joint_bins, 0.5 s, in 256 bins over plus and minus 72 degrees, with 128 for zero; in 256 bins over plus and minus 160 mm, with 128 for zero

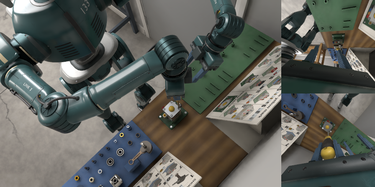R joints 99 -4 -84 67 -84 98 26, 462 90 241, 0 0 -100, -72 69 0, 33. L joints 65 58 -62 100 -68 88 108, 417 198 160, -22 -54 -81, 93 -38 0, 60. Torso joints 479. Base. Camera 692 -94 888, -42 14 -89, 66 72 -20

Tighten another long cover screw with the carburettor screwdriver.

126 128 130 129 126 129 25 0 128 128 128 128 128 128 128 139 128 128 128 128
